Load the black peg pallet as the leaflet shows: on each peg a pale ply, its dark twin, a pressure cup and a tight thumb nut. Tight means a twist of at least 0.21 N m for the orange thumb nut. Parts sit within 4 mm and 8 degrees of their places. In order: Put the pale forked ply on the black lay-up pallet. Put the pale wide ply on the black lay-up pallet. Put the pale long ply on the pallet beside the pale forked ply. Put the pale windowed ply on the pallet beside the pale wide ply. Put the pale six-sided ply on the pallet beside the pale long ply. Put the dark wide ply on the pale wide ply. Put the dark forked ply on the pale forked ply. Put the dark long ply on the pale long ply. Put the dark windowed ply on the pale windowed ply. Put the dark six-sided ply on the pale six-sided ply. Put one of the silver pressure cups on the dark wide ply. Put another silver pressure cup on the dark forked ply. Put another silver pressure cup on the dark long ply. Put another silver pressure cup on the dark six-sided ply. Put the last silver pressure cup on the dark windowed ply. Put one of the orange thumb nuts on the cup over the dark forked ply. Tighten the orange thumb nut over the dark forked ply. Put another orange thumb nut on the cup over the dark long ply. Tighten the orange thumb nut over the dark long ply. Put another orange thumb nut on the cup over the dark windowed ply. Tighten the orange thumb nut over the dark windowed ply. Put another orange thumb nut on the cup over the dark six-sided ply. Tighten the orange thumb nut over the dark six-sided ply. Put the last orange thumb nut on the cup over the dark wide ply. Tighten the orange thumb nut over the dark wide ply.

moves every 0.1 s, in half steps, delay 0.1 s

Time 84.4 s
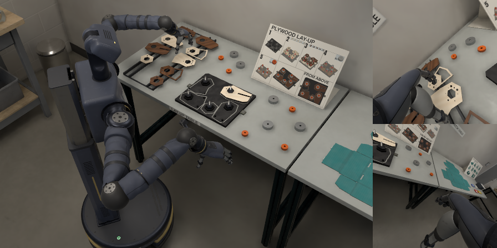C546 R513802482500600500595500530096t515488623i521606624m504606625r487607622l472604602e430768423 L485810690500600500430500429093t515507624i524400625m507399626r490459566l479461560e391772695

hold
hold
hold
hold
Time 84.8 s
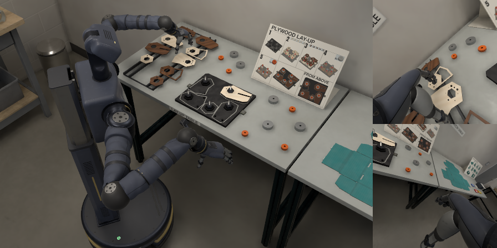C546 R513802482500600500596500529096t515488623i521606624m504606625r487607622l472604602e430768423 L486811690500600500430500429093t515507624i524400625m507399626r490459566l479461560e391772695

hold
L518504497500502500500t500498500i500501500
L534512493500506498500t500494501i500503501m500502500l500500499
L534530493t500498500i500502500l500499500
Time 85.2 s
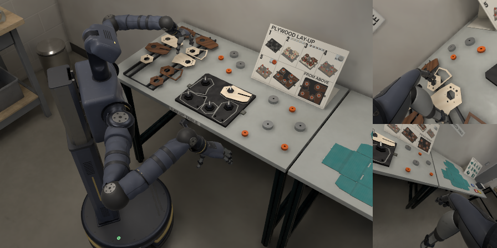C546 R513802482500600500596500529096t515488623i521606624m504606625r487607622l472604602e429768423 L489812689501600500428501430090t515505625i524401625m507400625r490459566l479461560e394773695

L522546497502502500500t500496501i500503501
L510550498500502500500t500501500i500499500
L500548500i500499500l501500500
L498538502
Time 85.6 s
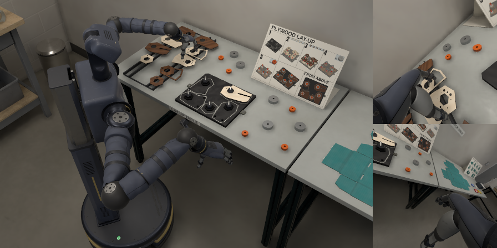C546 R513802482500600500596500529096t515488623i521606624m504606625r487607622l472604602e429768423 L492822688500600500427501431087t515503625i524402626m507401625r490459566l479460560e396776695

L498530500
L500516500
L500504500
hold
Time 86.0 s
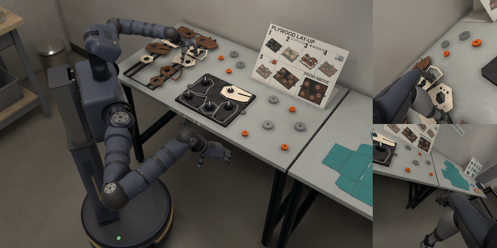C546 R513802482500600500596500529096t515488623i521606624m504606625r487607622l472604602e430768423 L492826689501600500427501431088t515504625i524401626m507401626r490459566l479461560e396777695

hold
L498516500
L498534498502498500500
L500536498
L500528498500500500500
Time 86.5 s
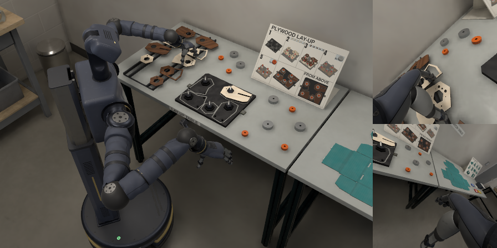C546 R513802482500600500596500529096t515488623i521606624m504606625r487607622l472604602e430768423 L492832688501600501428501431088t515504625i524401626m507401626r490459566l479461560e396778695

L500522500
L500514500
L500506500
L500502500
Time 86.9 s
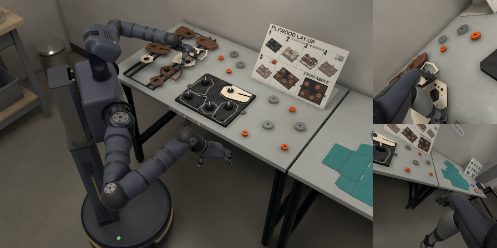C546 R513802482500600500596500529096t515488623i521606624m504606625r487607622l472604602e430768423 L492835688501600501428501431088t515504625i524401626m507401626r490459566l479461560e396779695

hold
hold
Lt500497500i500504500m500505500
hold
Lt500497500i500503500m500505500
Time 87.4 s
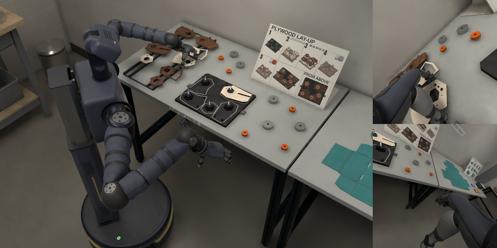C546 R513802482500600500596500529096t515488623i521606624m504606625r487607622l472604602e430768423 L492835688501600501428501431082t515502625i524405626m507405625r490459566l479461560e396779695

Lt500497500i500503500m500505500
Li500503500m500500499
Lt500502500i500503500m500499500
Li500503500
Lt500490501m500506500r500500499l500500499
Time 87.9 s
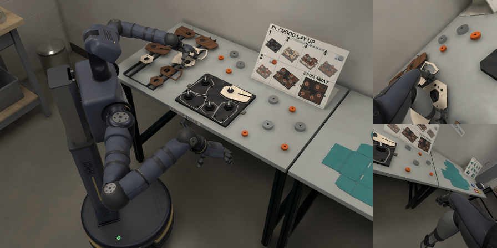C546 R513802482500600500596500529096t515488623i521606624m504606625r487607622l472604602e430768423 L492835688501600501428501431080t515502625i524408626m506406625r490459566l479461560e396779695

Lt501477500i499508500m500512499r500500497l500500497
Lt501468498i499513500m500515498
L498484500t501471499i499514501r500500497l501500497
L498456500t500471498i499516500m499516498r500500497
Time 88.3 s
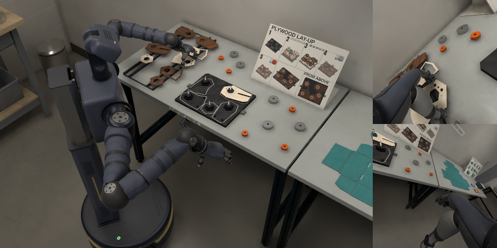C546 R513802482500600500596500529096t515488623i521606624m504606625r487607622l472604602e430768423 L492835688501600501428501431075t516498625i524409625m507408625r490459563l479461557e396779695

R500500500 L498430492500510500500l500500498
L497414480500528500500r500500497l500500498
L497428466500544500500e480476503
L498464454500560500500i499514500r500499497l500499498
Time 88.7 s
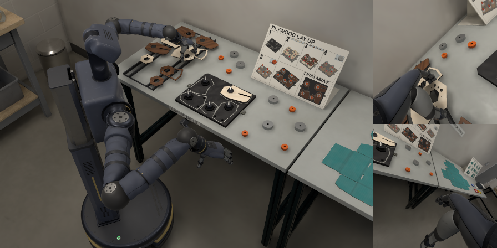C546 R513802482500600500596500529096t515488623i521606624m504606625r487607622l472604602e430768423 L492821686501600501421501438075t515499625i523410626m506408625r490460560l479460555e394776695

L498492448500568500500
L498502446498570500500
L498500446498570500500r499499498l500499498
L498500446498570500500
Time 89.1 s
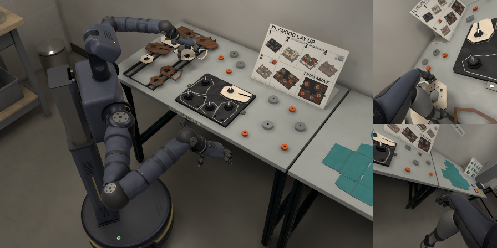C546 R513802482500600500596500529096t515488623i521606624m504606625r487607622l472604602e430768423 L491817674501600500401501489075t515499625i523410626m506408625r490459557l479459552e390774695

L496500444500570500500
L498502446500570500500
L498500446498570500500
L498500446498570500500e538502498
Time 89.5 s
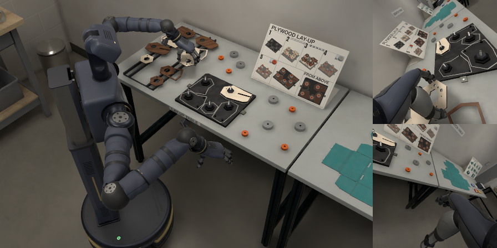C546 R513802482500600500596500529096t515488623i521606624m504606625r487607622l472604602e430768423 L491817663501600500407501536075t515499625i523410626m506408625r490458556l478459551e392775695

L498502446500570500500e548502496
L498500446500572500500e556506494
L498500446500572500500e558508492
L498500446500570500500
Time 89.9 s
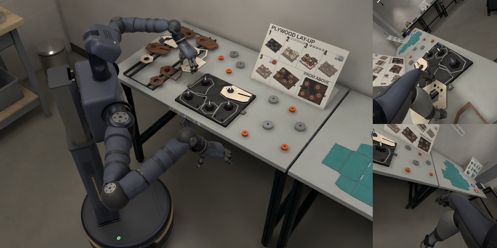C546 R513802482500600500596500529096t515488623i521606624m504606625r487607622l472604602e430768423 L490817649501600499444501583075t515499625i523410626m506408625r490458556l478459551e406776694

L498500446500568500500
L498500446500570500500
L498500446500570500500
L498500446500570500500
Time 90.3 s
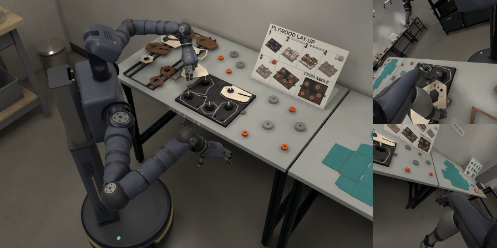C546 R513802482500600500596500529096t515488623i521606624m504606625r487607622l472604602e430768423 L490817637500600499495501600075t515499625i523410626m506408625r490458556l478459551e422779690

L498500446500570500500e573500465
L496500446500568502500e574498459
L496500448500566502500e572498455
L498502450500562500500
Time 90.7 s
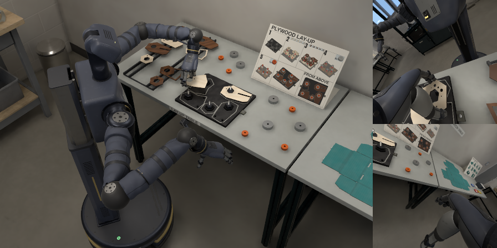C546 R513802482500600500596500529096t515488623i521606624m504606625r487607622l472604602e430768423 L489817625499600499547502588075t515499625i523410626m506408625r490458556l478459551e438779681

L498510462500548500500
L499526480500528500500
L500530492500510500500
L498516498500502500500
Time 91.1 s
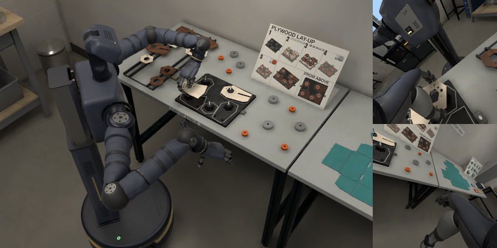C546 R513803482500600500596500529096t515488623i521606624m504606625r487607622l472604602e430768423 L489821618499600499571502570075t515499625i523410626m506408625r490458556l478459551e445781675

hold
L500498500
hold
L500510500500500498500
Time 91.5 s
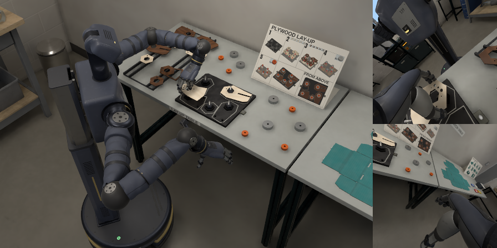C546 R513802482500600500596500529096t515488623i521606624m504606625r487607622l472604602e430768423 L489822618499600499571502570075t515499625i523410626m506408625r490458556l478459551e445781675

L496532500498498498500
L494544500498498498500
L496540502
L498532500e496506502
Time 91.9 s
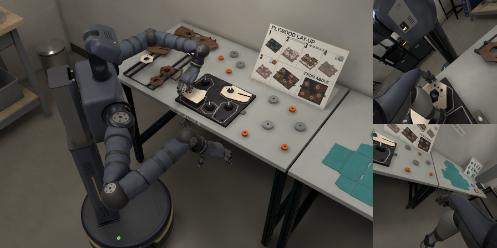C546 R513802482500600500596500529096t515488623i521606624m504606625r487607622l472604602e430768423 L488829618500600498571501571075t515499625i523410626m506408625r490458556l478459551e443786676

L500526500
L500518500
hold
L498502502
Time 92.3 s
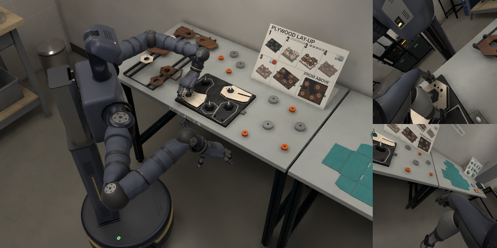C546 R513802482500600500596500529096t515488623i521606624m504606625r487607622l472604602e430768423 L488833618500600498571501571075t515499625i523410626m506408625r490458556l478459551e443786676

hold
hold
Lt501485501i500507501m500508500
L500500502500498500500t501500500i500500501m500501500
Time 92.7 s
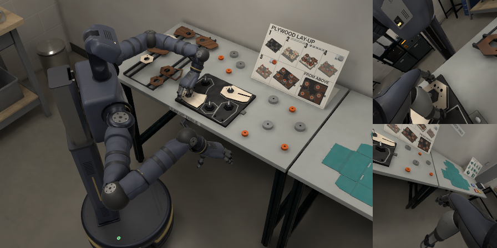C546 R513802482500600500596500529096t515488623i521606624m504606625r487607622l472604602e430768423 L488834618500600498571501571075t514499625i523409626m506408625r490458556l478459551e443786676

L502498502t500502500i500499500m500499500
L502494502t500502500i500498500m500498500
L502470502t500503500i500497500m500497500
L500444508500496500500t500505500i500494500m500493500r500501502l500501501
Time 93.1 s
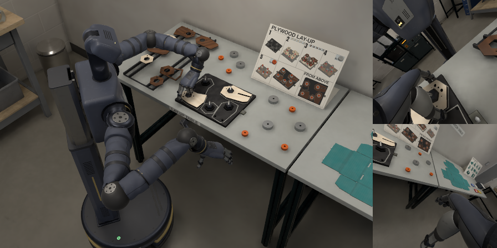C546 R513802482500600500596500529096t515488623i521606624m504606625r487607622l472604602e430768423 L488832619500600498570501571081t514502625i523407626m506405625r490458556l478459551e443786676

L495428526500480500500i500494500r500501506l501503503
L490426550500462500500t501502500i500496499m500497500r500500505l501502505
R498498502 L485450581500444500500t501501500r500500503e420474555
R498498502 L482484603500428500500r500500502l500500502e394486561
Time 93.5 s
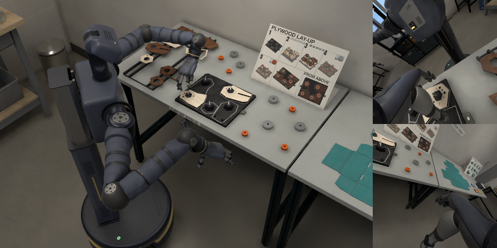C546 R513803482500600500596500529096t515488623i521606624m504606625r487607622l472604602e430768423 L487817627501600499554501584091t515506625i523400626m506399625r490459561l479461555e438781681

L483498613500420500500r500500502l500500502e382490555
L483500613500420500500r500500502e382492543
L483500609500420500500r500500502l501500502e389490531
L483500609500420500500r500500502e395490521
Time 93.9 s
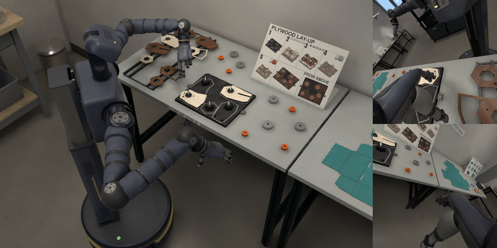C546 R513802482500600500596500529096t515488623i521606624m504606625r487607622l472604602e430768423 L483817654501600499488501599092t515507625i523400625m506400625r490459564l479461558e406777694

L483500611500422500500l500500502e400488512
L483500613500422500500r500501501
L481500613500420500500r500501501
L481500611500420500500
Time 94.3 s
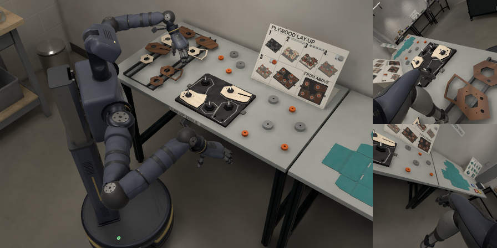C546 R513802482500600500596500529096t515488623i521606624m504606625r487607622l472604602e430768423 L478817679501600499433501574092t515507625i523400625m506400625r490460566l478461559e386775695

L483500611500420500500
L483500611500420500500
L483500611502420500500
L483500611502422500500
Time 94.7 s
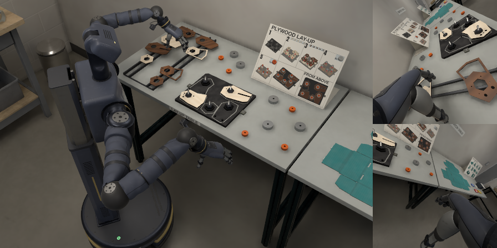C546 R513802482500600500596500529096t515488623i521606624m504606625r487607622l472604602e430768423 L474817704501600500402501521092t515507625i523400625m506400625r490460566l478461560e374772694

L485500611500422500500
L485500611500420500500
L485500609502420500500
L485504607502422502500
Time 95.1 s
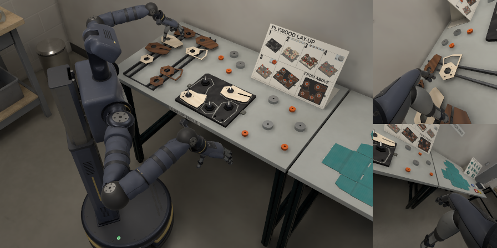C546 R513802482500600500596500529096t515488623i521606624m504606625r487607622l472604602e430768423 L470817729501600500408501461092t515507625i523400625m506400625r490460566l478461560e372772693

L488518593502432502500
L493534572502446500500
L496544542502468500500
L501542514
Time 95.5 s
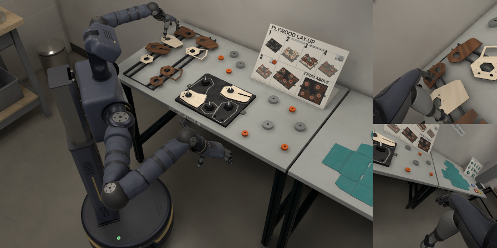C546 R513802482500600500596500529096t515488623i521606624m504606625r487607622l472604602e429768423 L467823745501600500431501428092t515507625i523400625m506400625r490460566l478461560e376774694

L502526500
hold
hold
L500500498
